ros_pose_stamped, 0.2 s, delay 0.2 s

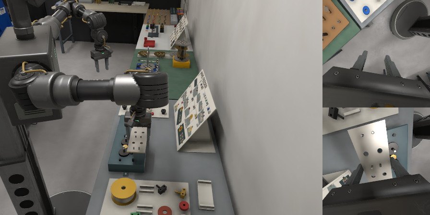R 425 -205 994, 0 0 -100, -93 36 0, 76. L 360 401 1063, 0 0 -100, -94 -34 0, 50. Camera 212 -1030 1705, 30 78 -54, 94 -33 4
right_pose: {position: {x: 0.4249, y: -0.2053, z: 0.9945}, orientation: {x: -0.566, y: 0.825, z: -0.002, w: 0.001}}
right_gripper: {position: 0.0757}
left_pose: {position: {x: 0.3598, y: 0.4007, z: 1.0630}, orientation: {x: 0.819, y: -0.573, z: -0.001, w: 0.001}}
left_gripper: {position: 0.0503}

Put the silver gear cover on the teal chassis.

right_pose: {position: {x: 0.3962, y: -0.1680, z: 0.9868}, orientation: {x: -0.569, y: 0.822, z: 0.000, w: -0.002}}
right_gripper: {position: 0.0676}
left_pose: {position: {x: 0.3598, y: 0.4005, z: 1.0632}, orientation: {x: 0.819, y: -0.573, z: -0.001, w: 0.001}}
